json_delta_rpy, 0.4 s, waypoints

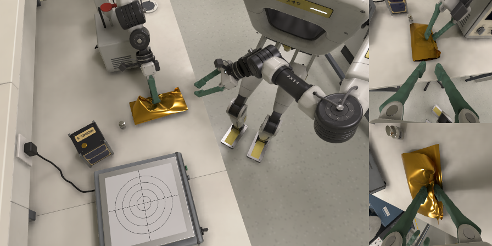R 485 -353 22, 32 37 -87, -56 -67 -49, 18. L 383 -206 69, 38 -66 -64, -87 -50 0, 26. Camera 961 98 951, -41 -27 -87, -52 85 -2

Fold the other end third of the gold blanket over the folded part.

{"right": {"position": {"x": -4.3, "y": -4.7, "z": 25.6}, "rotation": {"roll": -0.4, "pitch": 2.6, "yaw": 0.5}, "grip": 0.19}, "left": {"position": {"x": 0.1, "y": 0.2, "z": 0.0}, "rotation": {"roll": 0.0, "pitch": 0.1, "yaw": -0.1}}}
